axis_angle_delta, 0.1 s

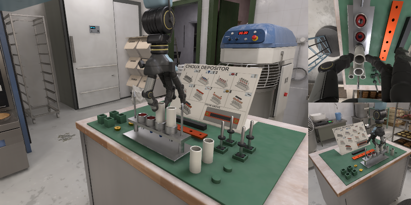R 540 111 1075, 1 0 -100, 98 -19 1, 28, tips 0 -27 175, 30 108 170, 0 24 178, -30 95 176. Camera -15 -260 1277, 78 56 -28, 58 -82 -2

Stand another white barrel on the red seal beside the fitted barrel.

position: 0.0 0.0 -0.6; gripper: 1.4; thumb: 0.0 1.4 -0.4; index: 0.0 0.1 -0.1; middle: 0.0 -2.1 -0.7; ring: 0.0 0.0 0.0
